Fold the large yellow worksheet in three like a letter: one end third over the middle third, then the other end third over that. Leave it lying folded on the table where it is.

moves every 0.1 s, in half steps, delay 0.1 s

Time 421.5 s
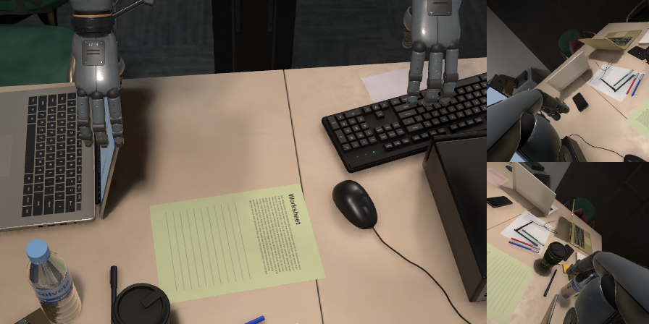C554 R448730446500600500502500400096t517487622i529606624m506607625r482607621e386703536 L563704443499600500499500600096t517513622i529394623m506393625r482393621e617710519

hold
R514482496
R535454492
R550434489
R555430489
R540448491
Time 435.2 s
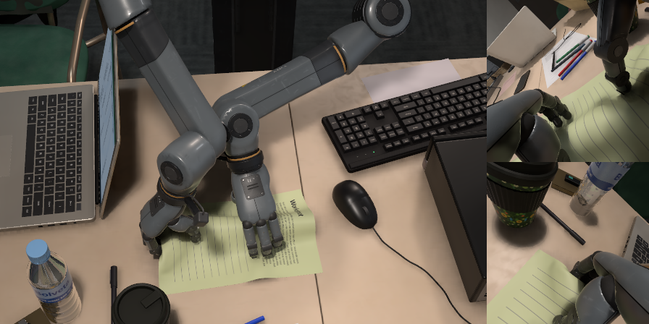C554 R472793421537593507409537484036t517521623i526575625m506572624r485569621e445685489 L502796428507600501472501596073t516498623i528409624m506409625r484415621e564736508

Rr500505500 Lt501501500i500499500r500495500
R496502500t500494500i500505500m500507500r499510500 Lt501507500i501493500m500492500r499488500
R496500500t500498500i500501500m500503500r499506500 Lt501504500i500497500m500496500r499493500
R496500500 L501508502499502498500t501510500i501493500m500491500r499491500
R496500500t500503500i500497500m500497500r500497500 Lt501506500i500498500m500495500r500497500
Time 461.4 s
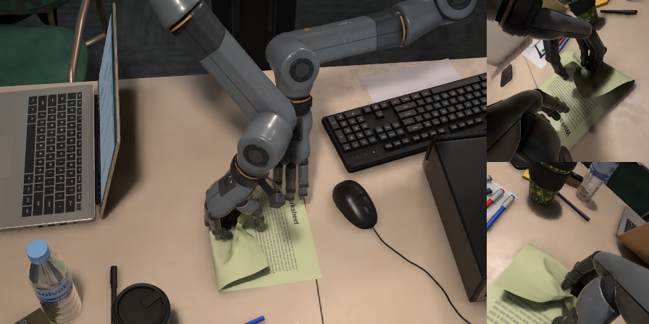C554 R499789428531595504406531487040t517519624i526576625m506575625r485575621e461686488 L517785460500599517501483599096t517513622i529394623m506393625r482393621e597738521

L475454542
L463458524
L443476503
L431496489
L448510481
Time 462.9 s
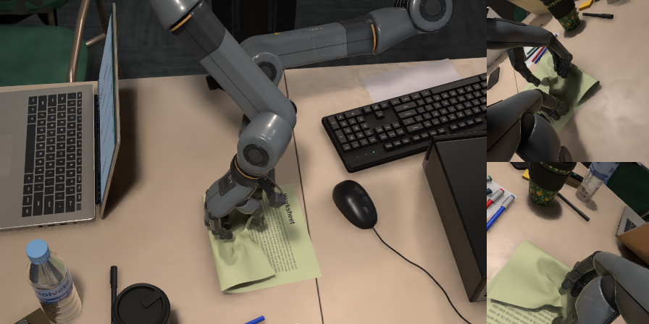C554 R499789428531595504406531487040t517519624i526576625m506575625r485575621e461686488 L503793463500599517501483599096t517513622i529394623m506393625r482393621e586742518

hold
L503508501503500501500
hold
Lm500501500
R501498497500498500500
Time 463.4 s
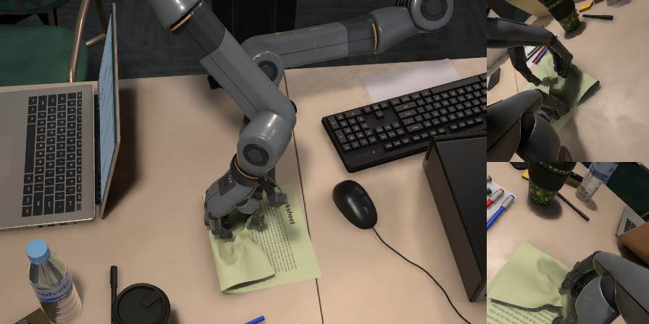C554 R499789428531595504406531487040t517519624i526576625m506575625r485575621e461686488 L503793463500599516501484599096t517513622i529394623m506392624r482393621e587742518

R502488485499490498500 Lm500501501
R502480470497480495500
R505482463497474495500
R512492464498472494500 Lm500502501
R530502465497472492500
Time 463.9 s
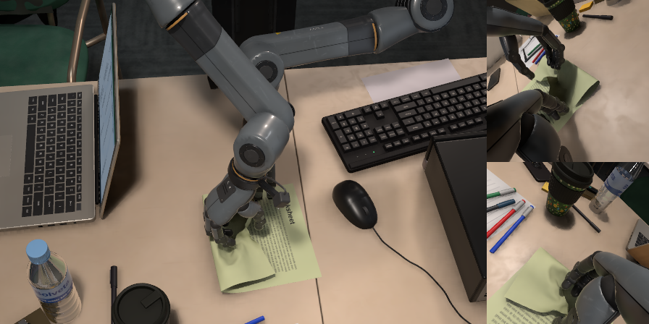C554 R501786422533594507410533472040t517519624i526576625m506575625r485575621e460685488 L503793463500599516501484599096t517513622i529394623m506392624r482393621e587742518

R542508466497474492500
R539516475497480495500
R525522487498486497500
R513532494
R506540498
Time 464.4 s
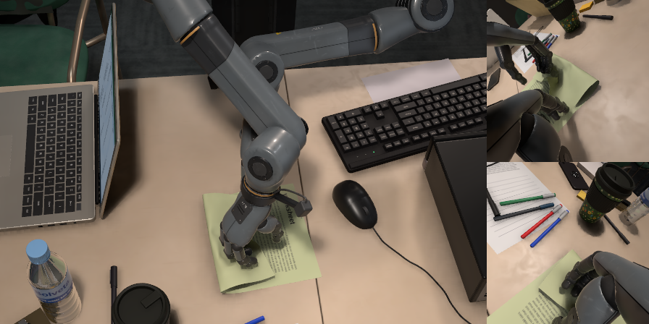C554 R509789416536593513419537455040t517519624i526576625m506575625r485575621e466694489 L503793463500599516501484599096t517513622i529394623m506393624r482393621e587742518

R504534500
R502518499
Rm500501500 L502508503504498500500m500502501
R502510499500502500500i500501500 L501508502504496500500
R502510499502504499500m500502500r500500501 L498508501504494500500
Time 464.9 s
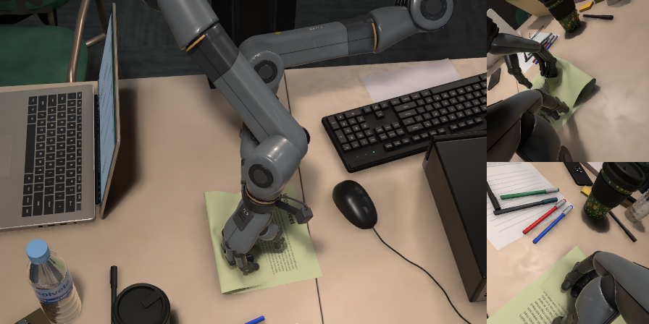C554 R510794416535593512418537455039t517519624i526574625m506574624r485575620e469700491 L503793463500599516501484599096t517513622i529394623m506392624r482393621e587742518

R500508500502506499500i500502500 L495508503504494500500
R499508498502508499500i500503500m500503501 L492508505504492500500m500504501
R498508497502508499500 L487508509504492500500
R495508496499508498500i500504500m500504501 L483508511504494500500
R494508494499508498500i500505501 L481506512503494501500m500507502
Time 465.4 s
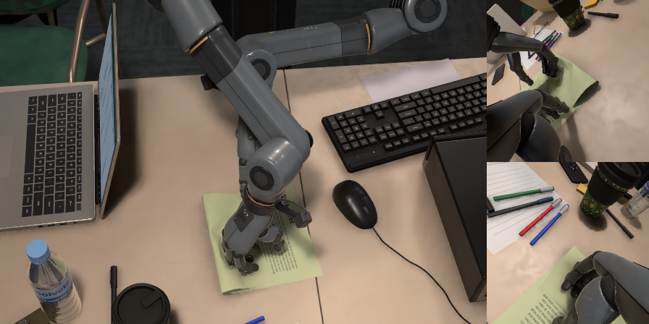C554 R509794415536593510416537461038t517519624i526573624m506573624r485575621e470702492 L501793464500599516494484599096t517513622i529394623m506389624r482393621e584743518

R492508491502508499500m500505501 L479506511504494502500m500508502
R492508491502508499500r500501500 L479506511506494501500m500509502
R493508493500506500500i501506501m500506502 L482506509
R493508493500504500500 L485508507504498500500m500510502
Ri501507501m500506502 Lm500511502
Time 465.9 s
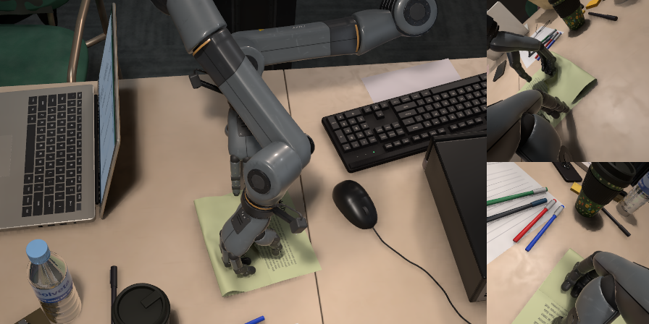C554 R508794413536593508414537466038t517519624i526572624m506573624r485575621e473704493 L496793466498599516489484598096t517513622i529393623m506389624r482393621e579745518

Ri501507501m500507502 Lm500512502
Ri501508501 Lm500513502
hold
Ri501508501m500507502 Lm500513502
Ri501509501m500508502
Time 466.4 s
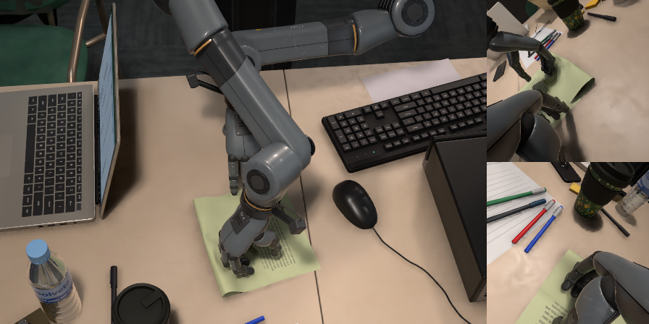C554 R508794413536593508413537466039t517519624i526573625m506574624r485575621e474705493 L496793466498599515489484598096t517513622i529393623m506393624r482393621e578745518

hold
R496508498i501509500 L499508503
R496494498i501509500
R497478499e475458487 Lm500509502
R498476511499502498500i500501500e468446480 Lm500507502
R496484531500506500500i500495500m500496499e465442482 Lm500504501
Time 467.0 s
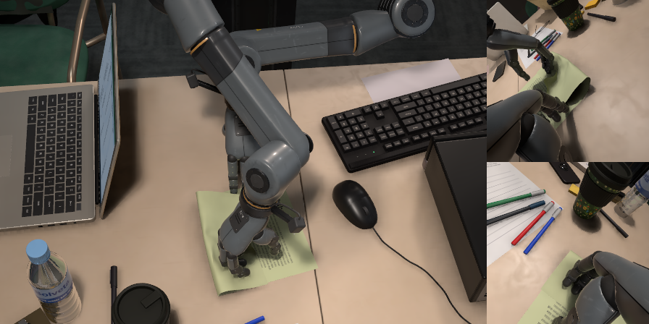C554 R507792413536593508413537466046t517519624i527582625m506581626r485575621e471701492 L495793466499599516489484598096t517513622i529393623m506398625r482393621e578745518

R494492558501506502500i499494500m500494499 Lm500502501
R492496576503506501500i500495500m500495499 L500508504m500501501
R491502567503506501500 Lm500500501
R495508544 Lm500500501
R498518520 Lm500499500
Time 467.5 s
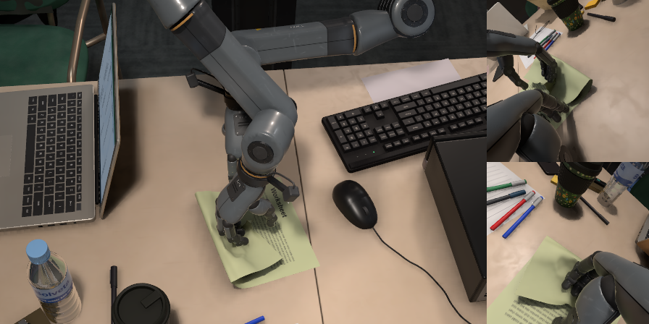C554 R505790428536593505411536471041t517518624i526575625m506576625r485576621e460684488 L495793466499599516489484598096t517513622i529394623m506397625r482393621e578745518

R501530509503500501500 Lm500498500
R502530506m500499500
R501518502 Lm500497500
Rm500502500 Lm500496500
R500510500500498500500 Lm500496500
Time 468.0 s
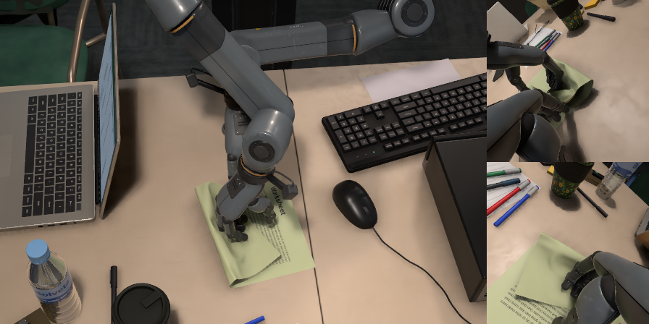C554 R505794430535593506411536472039t517518624i526574625m506573624r485575621e460687488 L495793467498599516489484598096t517513622i529394623m506396625r482393621e578745518

R498510501500496500500i500501500m500503501 Lm500496500
R496508500502494499500i500502500m500504501 Lm500495500
R493508500502494499500 Lm500495500
R488508500502494499500m500505501 Lm500494500
R487508501502494499500i500503501
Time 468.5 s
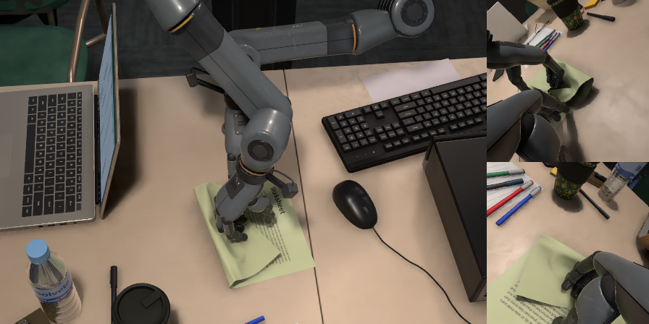C554 R505794430535593507412535468038t517519624i526574624m506573624r485575621e459687488 L495793467498599516489484598096t517513622i529394623m506395625r482393621e578745518

R484508501502494499500m500506502 Lm500494499
hold
Ri500504501m500506502
Rm500507502 Lm500496499
hold
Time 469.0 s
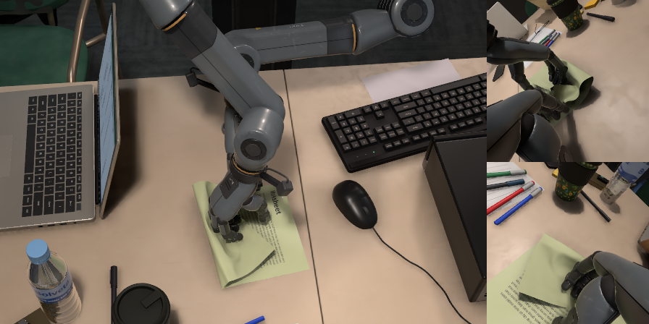C554 R503794431535593508413536465039t517519624i526574625m506573624r485575621e457686488 L495793467498599516489484598096t517513622i529394623m506392624r482393621e578745518

Ri500504500 Lm500496500
Rm500507501 Lm500497500
R498510494503504501500
R500510488503508501500m500507501
R502510485502510499500i500504500m500507501
R504510483500510500500 Lm500498500
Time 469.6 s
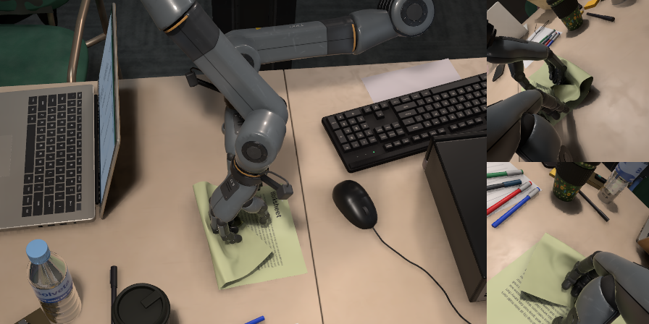C554 R503794429535593507411535470040t517519624i526575624m506575624r485576621e459687488 L495793467498599516489484598096t517513622i529394623m506392624r482393621e578745518

R505510482500510500500 Lm500498501
R507508481501510497500i500503501 Lm500499501
R507508481501510497500m500506502r500499500
R505510482499510498500i500502501 L502508499m500503501
R506510480500510500500 Lm500505501
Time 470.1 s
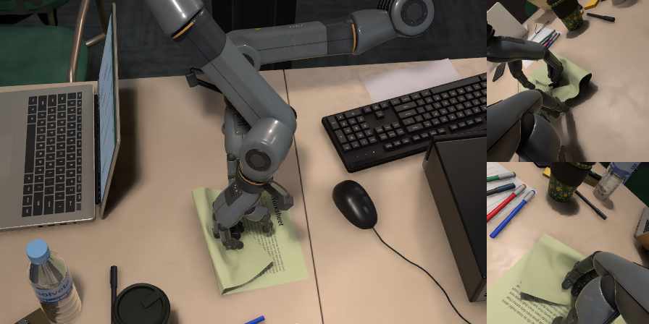C554 R504794426535593504409535478041t517519624i526575625m506576624r485576621e461690489 L495793467498599516489484598096t517513622i529394623m506387624r482393621e578745518

R506510480502510499500 Lm500506501
R507510481501510497500 Lm500508501
R508510483499508498500m500505501 Lm500509502
R506510484499506498500i500502500 Lm500510502
R506510487499506498500 Lm500511502
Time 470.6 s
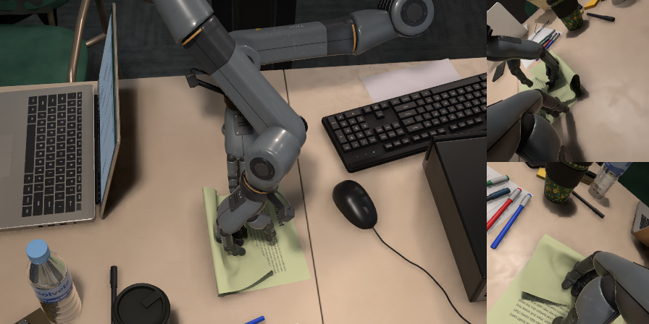C554 R505794422535594501407535486041t517519624i526576625m506576625r485575621e466695490 L495793466498599516489484598096t517513622i529394623m506387623r482393621e578745518

Rm500504501 Lm500512503
Lm500512503
Lm500513503
Ri500501500 Lm500514502
Lm500513502
hold
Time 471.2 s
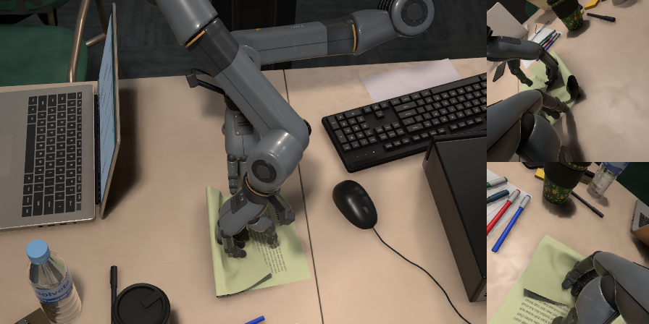C554 R506794421535594500407534488041t517519624i526576625m506576625r485575621e468697490 L495793466498599516489484598096t517513622i529394623m506392624r482393621e578745518

Rm500504502
Ri500500501 L501506502
Rm500503502 L501494502
L504476502m500507502
Ri500501500m500504501 L528468499m500497500e529490498
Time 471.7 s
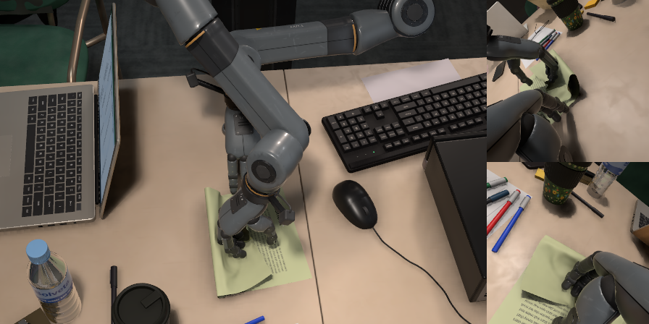C554 R506794420535594500407534488040t517519624i526575625m506575625r485575621e468697490 L495793467499599516489483598096t517513622i529394623m506400626r482393621e578745518

L561474499502502499500m500492499e559486507
L572486494500504500500m500493498e565488516
L564496485m500495499e553488516
L548502460e530486502
L530504436m500499500e508482486
